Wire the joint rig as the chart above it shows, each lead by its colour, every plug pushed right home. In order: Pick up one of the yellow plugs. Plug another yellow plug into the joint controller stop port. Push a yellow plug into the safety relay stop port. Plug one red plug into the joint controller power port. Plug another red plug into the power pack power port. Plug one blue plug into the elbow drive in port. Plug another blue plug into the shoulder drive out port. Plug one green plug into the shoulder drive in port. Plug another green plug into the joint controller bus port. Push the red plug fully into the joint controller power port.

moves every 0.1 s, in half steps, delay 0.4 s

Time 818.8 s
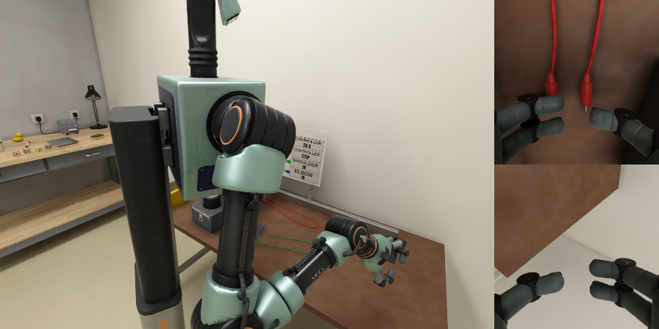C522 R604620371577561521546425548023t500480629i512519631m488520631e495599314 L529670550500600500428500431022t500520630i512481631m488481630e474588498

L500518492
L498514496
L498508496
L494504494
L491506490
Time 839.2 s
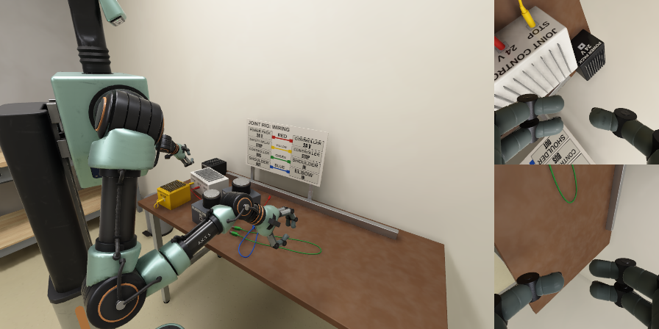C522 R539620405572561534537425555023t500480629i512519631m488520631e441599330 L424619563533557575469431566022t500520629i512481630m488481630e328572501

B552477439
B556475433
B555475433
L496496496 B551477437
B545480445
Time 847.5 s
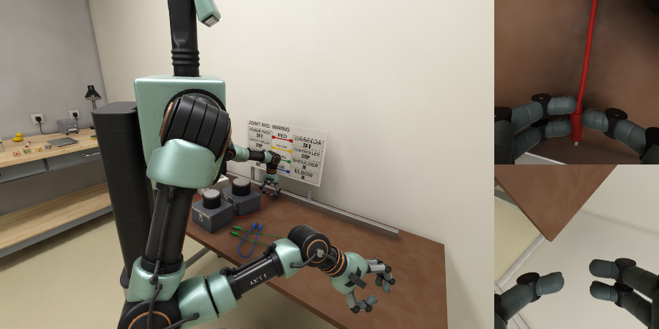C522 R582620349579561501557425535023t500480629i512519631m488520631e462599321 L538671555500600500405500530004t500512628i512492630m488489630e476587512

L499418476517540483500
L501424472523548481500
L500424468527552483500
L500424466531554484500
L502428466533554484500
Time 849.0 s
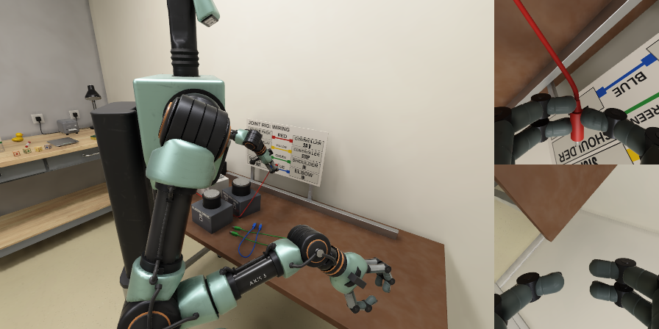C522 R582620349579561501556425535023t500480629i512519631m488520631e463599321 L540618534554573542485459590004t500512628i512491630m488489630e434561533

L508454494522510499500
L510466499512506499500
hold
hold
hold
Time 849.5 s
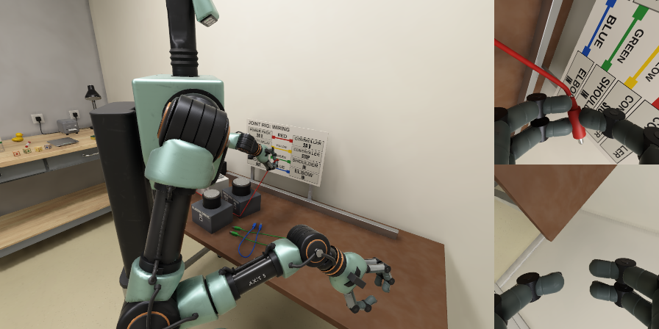C522 R582619349579561501556425535023t500480629i512519631m488520631e463599321 L540607528567554551507428569005t500510629i512487631m488489630e427567526

hold
B497504502
B491512505
B484522509
B477530513
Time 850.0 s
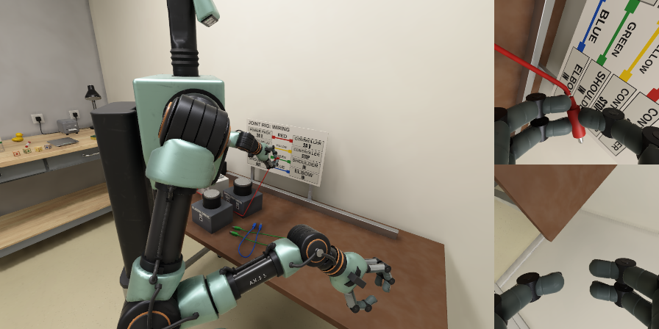C522 R582620349579561501556425535023t500480629i512519631m488520631e463599321 L540605527567553551508426567005t500510629i512487632m488489631e428565528

L495492514 B471537516
B466542518
B462547521
Lt500485489i500522488m500516491 B461550523
B460551523
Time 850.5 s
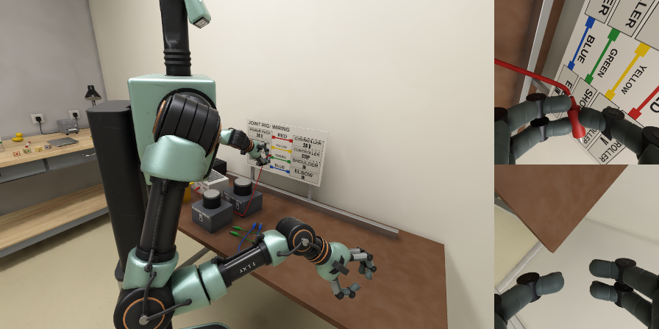C522 R575620361579561504555425537023t500480629i512519631m488520631e457599328 L528605538566553553506426567005t500510629i512487632m488489631e417565534

B459551523
B460551523
B463548521
B466543519
B469538517
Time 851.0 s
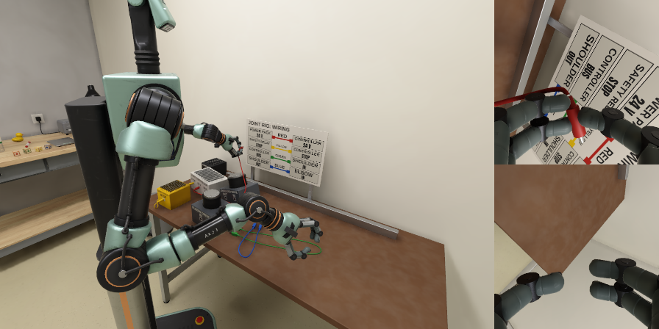C522 R553620390579561510553425541023t500480629i512519631m488520631e437599349 L494604562563553557500426568005t500510630i512486633m488489631e382566551

B476531513
B482524510
B489515507
B495506503
hold
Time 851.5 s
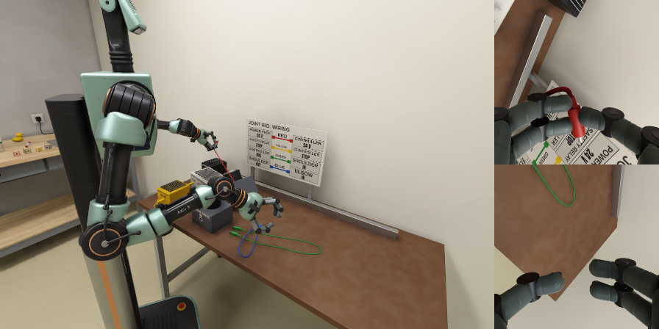C522 R527619420578561516549425545023t500480629i512519631m488520631e417599369 L454604588558552562495426567004t500510630i512488632m488490631e346565566

hold
hold
hold
hold
hold
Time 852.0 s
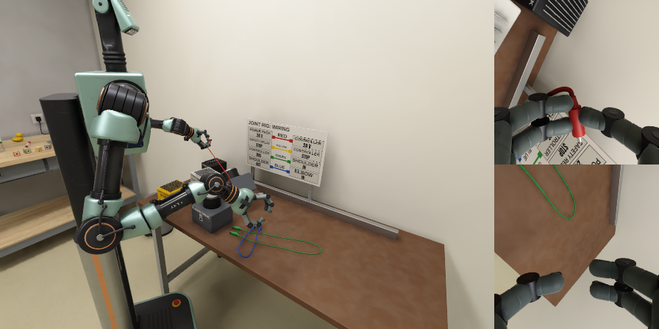C522 R522620426578561517548425546023t500480629i512519631m488520631e411599374 L446604592557552564494426566004t500510630i512489632m488490631e336565570

hold
hold
hold
hold
hold
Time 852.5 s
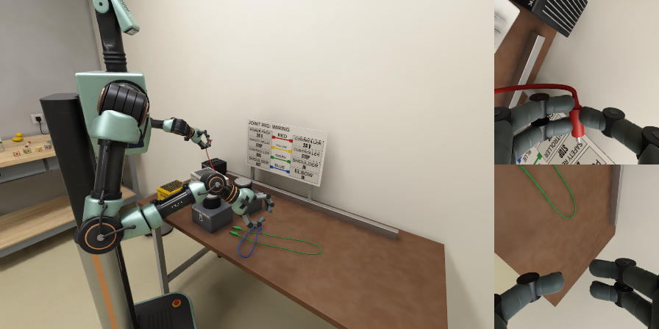C522 R522620426578561517548425546023t500480629i512519631m488520631e411599374 L446604593556552564494425566004t500511630i512490632m488490631e336565570

L491518515494494504500
L484542531487488511500
L476562545481482515500
L471574554477478517500
L465580554471476518500
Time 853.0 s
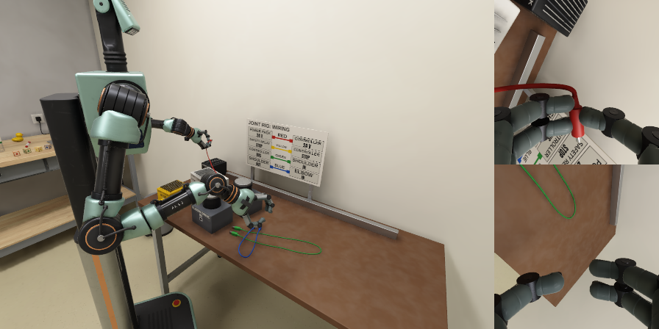C522 R522620426578561517548425546023t500480629i512519631m488520631e411599374 L446605593556553564494426567004t500511630i512490632m488490631e336565570

L461580552467474516500
L458578546463472514500
L456576540459470512500
L460572532454466508500
L461570524448464505500
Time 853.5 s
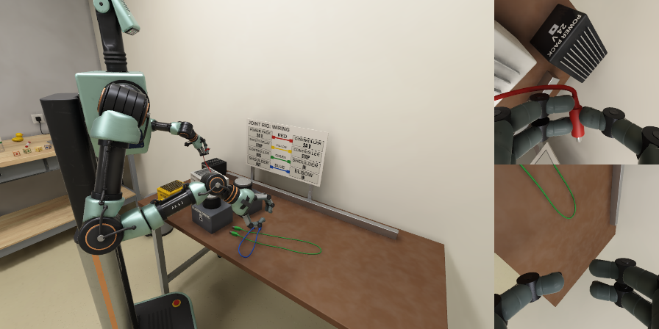C522 R522620426577561517548425546023t500480629i512519631m488520631e411599374 L438624607534573559490441580004t500511630i512490632m488490631e339568570

L471562514446464499500
L478554507444460493500
L492540500445460487500
L504526496449464483500
L510512495461474484500
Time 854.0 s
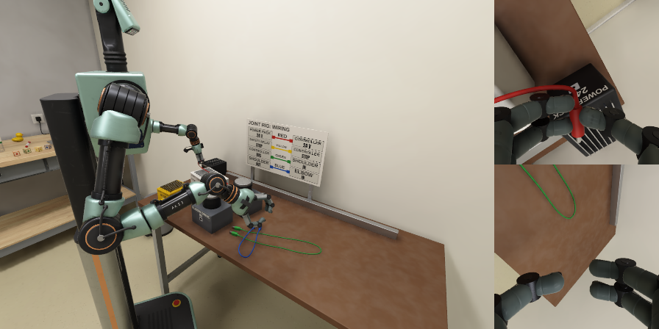C522 R522620426577561517548425546023t500480629i512519631m488520631e411599374 L427646616513595528467477592004t500511630i512490632m488490631e346571572

L510502495473480487500
L506498496486488493500t500483487i500518489m500516490
hold
hold
hold
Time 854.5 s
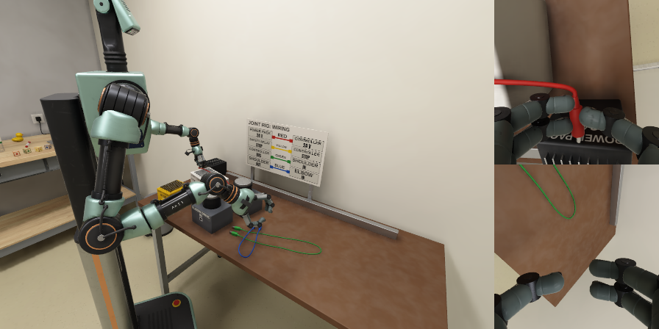C522 R522620426577561517548425546023t500480629i512519631m488520631e411599374 L427655615521597491441520578004t500511630i512490632m488490631e355575573

L498498498
L496498498
L496498496
L496498496
hold
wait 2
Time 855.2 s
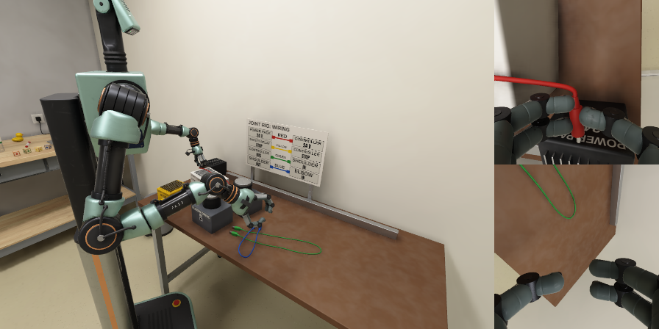C522 R522620426577561517548425546023t500480629i512519631m488520631e411599374 L428655615525596486438527573004t500511630i512490632m488490631e356575573

L502502502487504513500
L504508506473510525500
L508514500477510521500
L506522496
L500528496
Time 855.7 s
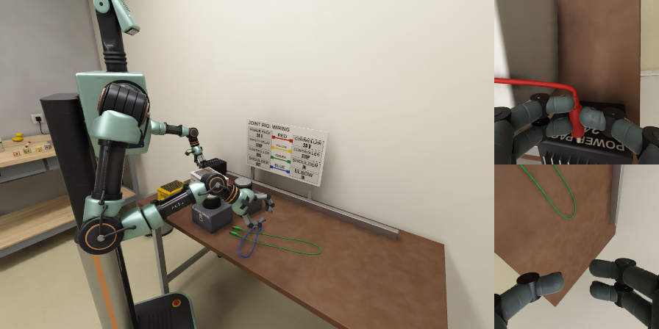C522 R522620426578561517548425546023t500480629i512519631m488520631e411599374 L427655615525596486438527574004t500511630i512490632m488490631e356575573

L496530496
L496528496
L498524500
L502516500
L500510498
